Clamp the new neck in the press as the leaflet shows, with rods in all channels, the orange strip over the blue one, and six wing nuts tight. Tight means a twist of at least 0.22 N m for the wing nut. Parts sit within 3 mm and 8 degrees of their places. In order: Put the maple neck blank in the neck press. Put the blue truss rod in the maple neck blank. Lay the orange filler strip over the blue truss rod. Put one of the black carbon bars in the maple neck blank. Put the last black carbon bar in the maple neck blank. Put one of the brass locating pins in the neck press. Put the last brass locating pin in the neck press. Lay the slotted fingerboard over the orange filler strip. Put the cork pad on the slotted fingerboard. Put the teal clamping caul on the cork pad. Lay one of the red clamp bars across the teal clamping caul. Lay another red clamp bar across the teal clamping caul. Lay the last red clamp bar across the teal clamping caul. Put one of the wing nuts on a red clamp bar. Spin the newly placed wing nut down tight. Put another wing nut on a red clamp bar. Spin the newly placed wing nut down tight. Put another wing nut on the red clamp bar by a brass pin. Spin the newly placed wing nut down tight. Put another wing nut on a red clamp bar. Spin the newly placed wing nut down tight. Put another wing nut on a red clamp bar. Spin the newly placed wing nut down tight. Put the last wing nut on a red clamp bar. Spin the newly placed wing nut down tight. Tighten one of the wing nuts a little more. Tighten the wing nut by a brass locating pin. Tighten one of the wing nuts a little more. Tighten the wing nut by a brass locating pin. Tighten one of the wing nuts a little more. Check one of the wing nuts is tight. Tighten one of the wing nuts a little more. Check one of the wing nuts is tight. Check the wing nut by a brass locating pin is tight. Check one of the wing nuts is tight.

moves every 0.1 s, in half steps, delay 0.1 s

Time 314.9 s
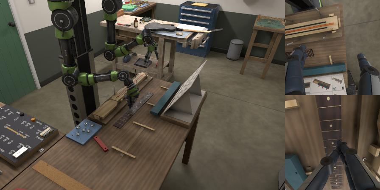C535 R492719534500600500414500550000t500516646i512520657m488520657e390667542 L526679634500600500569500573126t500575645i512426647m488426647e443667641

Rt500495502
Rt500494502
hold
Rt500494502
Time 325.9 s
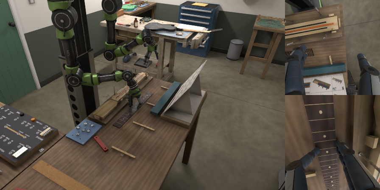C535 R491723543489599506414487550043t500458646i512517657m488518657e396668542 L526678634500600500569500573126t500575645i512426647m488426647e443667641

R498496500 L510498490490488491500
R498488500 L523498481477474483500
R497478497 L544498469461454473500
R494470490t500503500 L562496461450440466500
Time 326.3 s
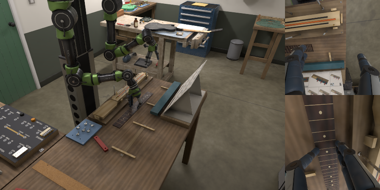C535 R491723543489599507415487550041t500457646i512515656m488516657e396668542 L528678632506600492562502578126t500575645i512426647m488426647e443667641

R488470479 L579492461439426461500
R498500502 L495498503502502500500
L467500517
hold
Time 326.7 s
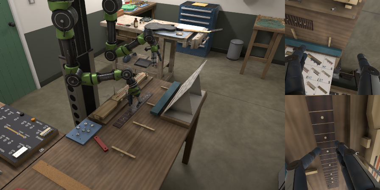C535 R490720542489599507415487550038t500460646i512514656m488516657e395668542 L535678628520596478545510588126t500575645i512426647m488426647e444667640

hold
hold
Rt500503500
Rt500517500
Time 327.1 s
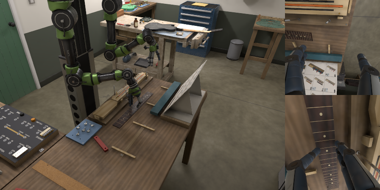C535 R491721543489599507415487550038t500460646i512514656m488516657e396668542 L532678629514598484552506585126t500575645i512426647m488426647e443667641

Rt500518500
Rt500519498
Rt500519496
Rt500518496
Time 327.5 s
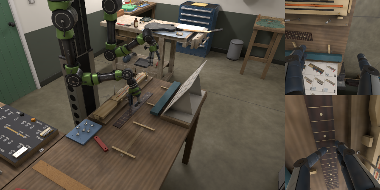C535 R491721543489599507415487550019t500479645i512514656m488516657e396668542 L532678629514598484553506585126t500575645i512426647m488426647e443667641

Rt500517496
Rt500516496
Rt500513496
hold
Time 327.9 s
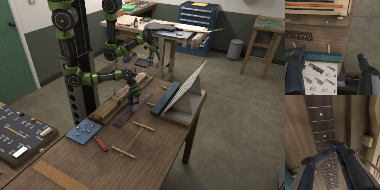C535 R491721543489599507415487550000t500499640i512514656m488516657e396668542 L532678629514598484553506585126t500575645i512426647m488426647e443667641

hold
R495496495 L510496492489488493500
R492494488 L524494485478476487500
R488490479 L544492477464456477500
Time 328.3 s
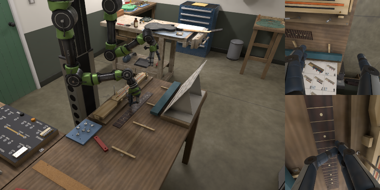C535 R491721542489599507415487550000t500505638i512514656m488516657e396668542 L533678628516597482550508586126t500575645i512426647m488426647e443667641

R486488472 L562488473453442471500
R485488468 L576486474442428466500
R484488463 L585482480436420465500
R484492462500502500500 L588476493432416466500
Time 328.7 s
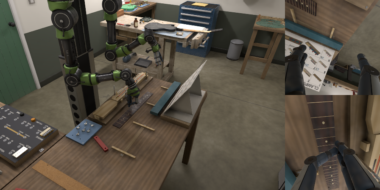C535 R489719538489599507415487550000t500505638i512514656m488516657e394667542 L544676624541585466522527594126t500575645i512426647m488426647e445667640

R485494460502504502500 L585472507431412468500
R485496460503508505500 L579470522431412472500
R485498460505512505500 L572474533432410474500
R485498458505514505500 L565478546432410476500
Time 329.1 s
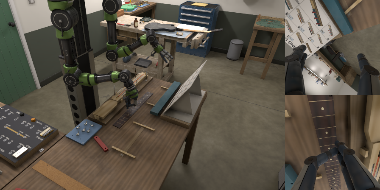C535 R486718531488599508416485553000t500505638i512514656m488516657e392667542 L560672625572561466485562577126t500575645i512426647m488426647e446667639

R485498458505514505500 L557484556431408478500
R487498456505514507500 L548488566430408482500
R487498458506514508500 L539494571430408484500
R487498458506514508500 L528500574431408488500
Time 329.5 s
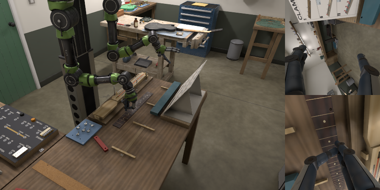C535 R484718524485598513421480559000t500505638i512514656m488516657e394667543 L570669635590541489464587532126t500575645i512426647m488426647e448668639

R487498456505514507500 L518510576430408490500
R486500456505514507500 L507518577432408493500
R486500456505514507500 L497528575431408495500
R486500456505514505500 L488536569431408499500
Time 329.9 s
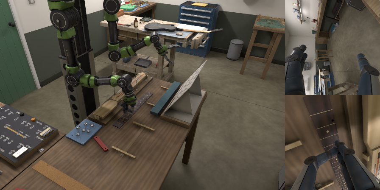C535 R482718516482597518428475564000t500505638i512514656m488516657e396668542 L574670648589539523467591476126t500575645i512426647m488426647e450668639

R485500458505514505500 L479542563430408500500
R485500458507514506500 L471548555429408504500
R483502459506514508500 L464552543429408506500
R481502457506514508500 L460554530428408508500
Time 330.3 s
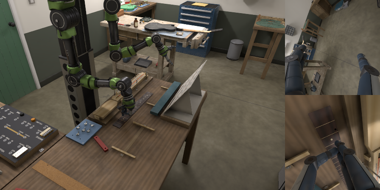C535 R480718509481595523434470569000t500505638i512514656m488516657e399668541 L570678659570554548492571430126t500575645i512426647m488426647e452668639

R481502457505514507500 L459556517428410510500
R481500457505514507500 L457556507427410512500
R479502458505514507500 L456554494427412514500
R479504458503510505500 L455550482427412516500
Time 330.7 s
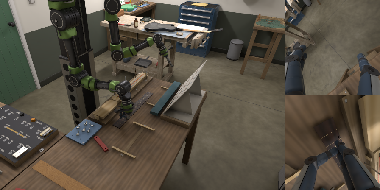C535 R477719502478594528441465573000t500505638i512514656m488516657e402667540 L563688662539578549532538413126t500575645i512426647m488426647e455667639

R478506462 L456546469426414518500
R479510466502504502500 L461536462430418521500
R480512469 L469528458434424520500
R483512476 L478516462445438518500
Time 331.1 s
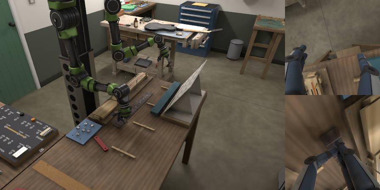C535 R474720496478593530445462575000t500505638i512514656m488516657e403667538 L555696656511597524570510429126t500575645i512426647m488426647e456667640

R488512483 L485508468456452514500
R492506490 L492502480471470510500
hold
R496500499
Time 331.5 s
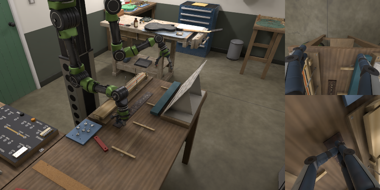C535 R472722493478593530445462575000t500505638i512514656m488516657e404667538 L553698651500600501586501449126t500575645i512426647m488426647e457667640

hold
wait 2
R498502500
R500504500
R500508500
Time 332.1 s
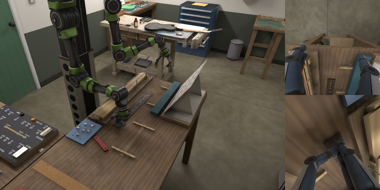C535 R472722493478593530445462575000t500505638i512514656m488516657e404667538 L553698651499600500586500450126t500575645i512426647m488426647e458667640

R500508500
R498508500
R498506500
R498504500
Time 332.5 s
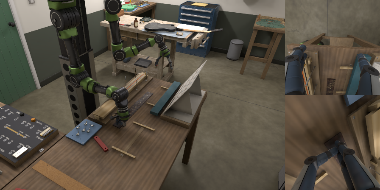C535 R472723493477593530445462575000t500505638i512514656m488516657e404667538 L553698651499600500586501450126t500575645i512426647m488426647e458667640

R498504500
R498504502
R498504502
R498506502
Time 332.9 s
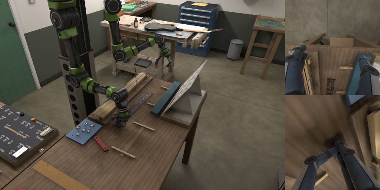C535 R472724493478593530445462575000t500505638i512514656m488516657e404667538 L553698651499600500586500450126t500575645i512426647m488426647e458667640

hold
R498500500
hold
hold
R498500502
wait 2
R499500504
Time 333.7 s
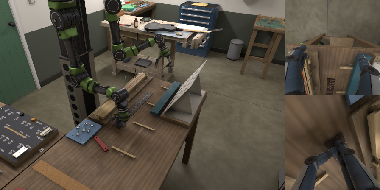C535 R472724493478593530445462575000t500505638i512514656m488516657e404667538 L553698651499600500586501450126t500575645i512426647m488426647e458667640

R502502509
R505502515
R510502521
R512502527
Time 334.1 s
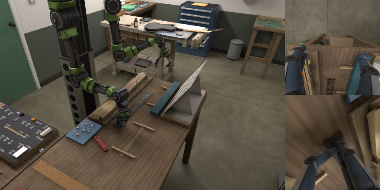C535 R473724494478593530445462575000t500505638i512514656m488516657e404667538 L553698651499600500586500450126t500575645i512426647m488426647e458667640

R515502532
R518502537
R518502537
R515500534
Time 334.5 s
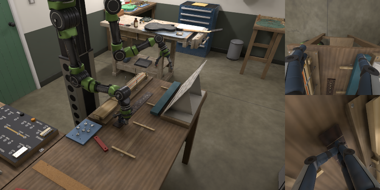C535 R476724499477593530445462575000t500505638i512514656m488516657e404667538 L553698651499600500586501450126t500575645i512426647m488426647e458667640

R510500527
R506500518
hold
hold
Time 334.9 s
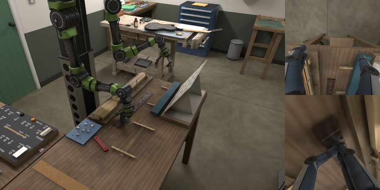C535 R478724503477593530445462575000t500505638i512514656m488516657e404667539 L553698651499600500586501450126t500575645i512426647m488426647e458667640

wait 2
R497494497
R492490490500500498500
R486486480502502492500
R478486470505504489500
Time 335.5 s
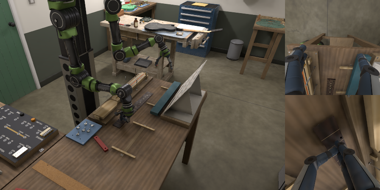C535 R477723503478593530445462575000t500505638i512514656m488516657e404667539 L553698651499600500586501450126t500575645i512426647m488426647e458667640

R498500502500500500500
hold
hold
hold
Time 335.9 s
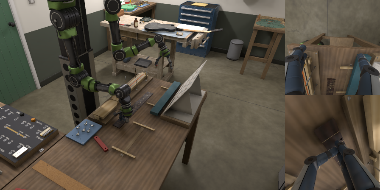C535 R477723502479593531445463575000t500505638i512514656m488516657e403667539 L553698651500600500586500450126t500575645i512426647m488426647e458667640

hold
hold
R498502500
R498506500
R498508500
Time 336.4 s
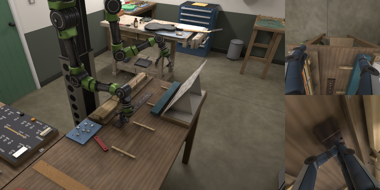C535 R477723502479593531445463575000t500505638i512514656m488516657e403667539 L553698651499600500586500450126t500575645i512426647m488426647e458667640

R498508500
R498508500
R498508500
R498500500
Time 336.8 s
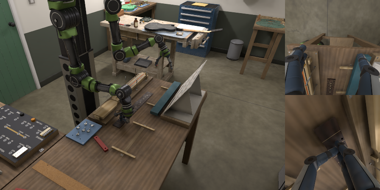C535 R477724502479593531445463575000t500505638i512515656m488516657e403667539 L553698651499600500586500450126t500575645i512426647m488426647e458667640

R498498502i500498500
Rm500498500
hold
hold
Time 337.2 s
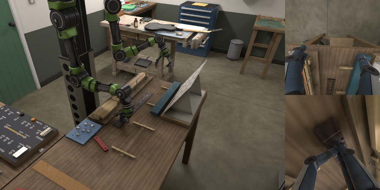C535 R477724502478593531445462575000t500505638i512515657m488516657e403667539 L553698651499600500586501450126t500575645i512426647m488426647e458667640

hold
R495494497
R494490492
R488488483501502494500
R482490473505504489500
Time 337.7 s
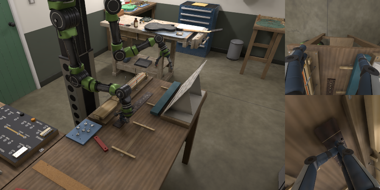C535 R477723502479593531445463575000t500505638i512514656m488515657e403667539 L553698651499600500586500450126t500575645i512426647m488426647e458667640

R498500502500500500500
hold
R507502514
hold
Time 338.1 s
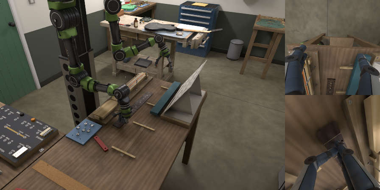C535 R476723501480593531445463575000t500505638i512513656m488515657e403667539 L553698651499600500586500450126t500575645i512426647m488426647e458667640

hold
R494496492501502496500
R487494485502502492500
R482492473505504489500
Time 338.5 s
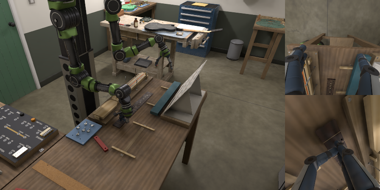C535 R477723501480593531445463575000t500505638i512513656m488515657e403667539 L553698651499600500586501450126t500575645i512426647m488426647e458667640

R477492466506506485500
R472494459508506483500
R469496456508508481500
R469498454506506483500
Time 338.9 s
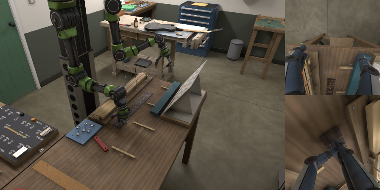C535 R474722496488593534444465575000t500505638i512513656m488515657e400668540 L553698651499600500586500450126t500575645i512426647m488426647e458667640

R471502456505504489500
R475504464
R482504471
R488502483
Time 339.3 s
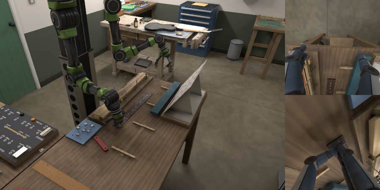C535 R469722489496592538444466576000t500505638i512513656m488515657e399668541 L553698651499600500586500450126t500575645i512426647m488426647e458667640

hold
R497500497
R498500500
hold
hold
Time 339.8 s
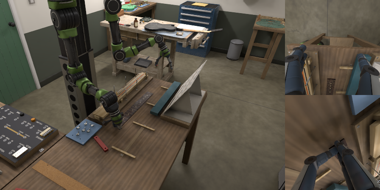C535 R468722486496592538444466576000t500505638i512513656m488515657e400668540 L553698651499600500586500450126t500575645i512426647m488426647e458667640

hold
R500504502
R500506500
R498508500
R498508500
hold
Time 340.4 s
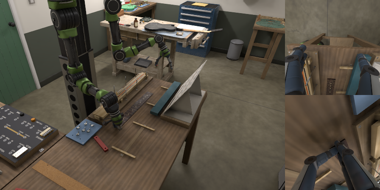C535 R468723486496592538444466576000t500505638i512513656m488515657e400668540 L553698651499600500586501450126t500575645i512426647m488426647e458667640

R498506502
hold
R498504502
R498504500
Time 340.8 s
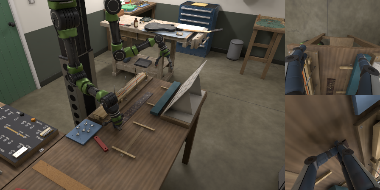C535 R468724486496592538444466576000t500505638i512513656m488515657e400668540 L553698651499600500586500450126t500575645i512426647m488426647e458667640

R498506500
hold
R498500500
R498498502
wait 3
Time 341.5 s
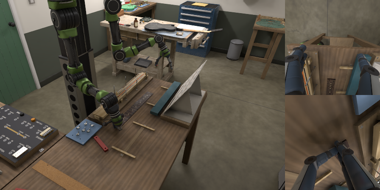C535 R468724486496592538444466576000t500505638i512513656m488516657e400668540 L553698651499600500586501450126t500575645i512426647m488426647e458667640

R498500502
hold
R498502502
R499502504
R501502506
R504502511
R507502516
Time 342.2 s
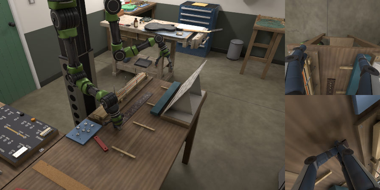C535 R468724487496592538444466576000t500505638i512513656m488515657e400668540 L553698651499600500586500450126t500575645i512426647m488426647e458667640

R511502523
R514502528
R514502530
R515502532
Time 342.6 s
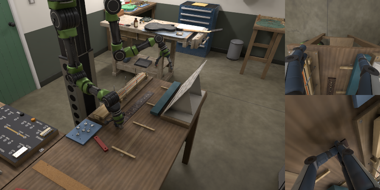C535 R470725490495592538444466576000t500505638i512513656m488515657e399668541 L553698651499600500586501450126t500575645i512426647m488426647e458667640

R517502535
R522502540
R523502544
R524500549
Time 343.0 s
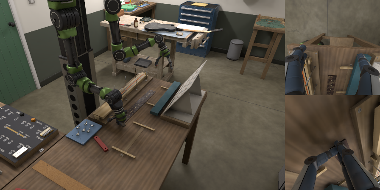C535 R474724496495592538444466576000t500505638i512513656m488515657e399668541 L553698651499600500586500450126t500575645i512426647m488426647e458667640

R526500549
R526500549
R526500547
R525500545
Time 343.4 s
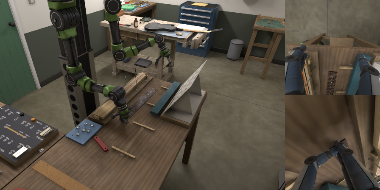C535 R478724503495592538444466576000t500505638i512513656m488515657e398668542 L553698651499600500586501450126t500575645i512426647m488426647e458667640

R523500542
R522500538
R519500533
R516500528
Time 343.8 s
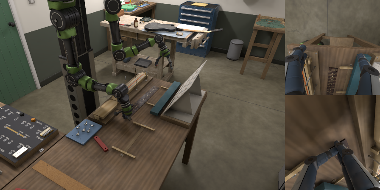C535 R482724510495593538444466576000t500505638i512512656m488515657e398668542 L553698651499600500586501450126t500575645i512426647m488426647e458667640

R513500524
R509500516
R504500511
hold
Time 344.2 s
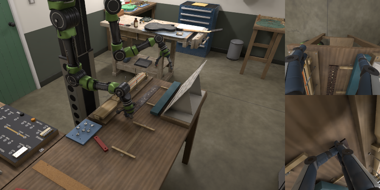C535 R484724514495592538444466576000t500505638i512512656m488515657e398668542 L553698651499600500586501450126t500575645i512426647m488426647e458667640

R500500502
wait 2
R500502502 Lt500492500i500508500m500508500
R501502506 L498500500t500488500i500512500m500512500
R502502511 L498502500t500488500i500512500m500512500
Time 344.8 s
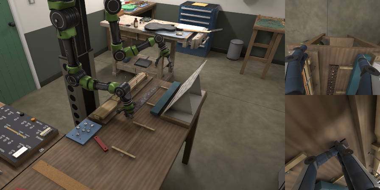C535 R485724514496592538444466576000t500505638i512512656m488515657e398668542 L553698651499600500586500450124t500571646i512430647m488430647e458667640

R505502515 L498504498t500489500i500511500m500511500
R507500522 L498506500t500489500i500511500m500511500
R512500527 L500506500t500489500i500511500m500511500
R517500535 L500508500t500495500i500504500m500504500
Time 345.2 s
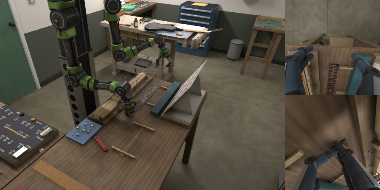C535 R486724517495592538444466576000t500505638i512512656m488515657e398668542 L553699650499600500586501449095t500557646i512445647m488445647e458667640

R522502540 L500508500i500501500m500501500
R525502545 L500510498t500496500i500503500m500503500
R528500547 L500512498t500486500i500511500m500511500
R530502550 L500514498t500497500i500502500m500502500
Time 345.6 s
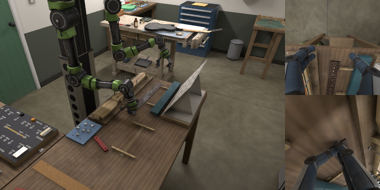C535 R490724523495592538444466576000t500505638i512512656m488515657e400668541 L554701650499600500586501450086t500552646i512449647m488449647e457667640

R533502555 L502514498t500488499i500510500m500510500
R532502559 L501514496t500506500i500496500m500496500
R533502563 L501514496
R534502565 L500516498t500508500
